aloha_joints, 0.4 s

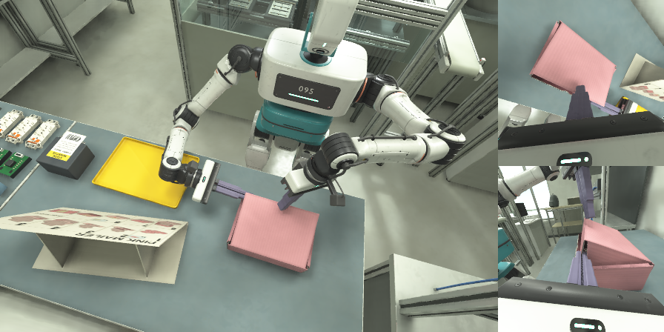R joints 34 35 -22 89 116 -80 -53, 477 -87 953, -5 97 -23, 97 -1 -24, 2. L joints 109 22 -90 85 107 -83 104, 508 18 1032, 13 -25 -96, 63 -73 27, 0. Torso joints 307. Base. Camera 837 -46 1701, -53 -8 -84, -27 96 8
[1.905, 0.388, -1.567, 1.479, 1.867, -1.441, 1.814, 0.00, 0.599, 0.614, -0.384, 1.550, 2.018, -1.403, -0.922, 0.01, 0.307, 0.000, 0.000, 0.000]

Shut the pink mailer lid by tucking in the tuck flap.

[1.873, 0.405, -1.581, 1.521, 1.830, -1.400, 1.830, 0.00, 0.577, 0.612, -0.378, 1.556, 2.017, -1.394, -0.953, 0.00, 0.307, 0.000, 0.000, 0.000]
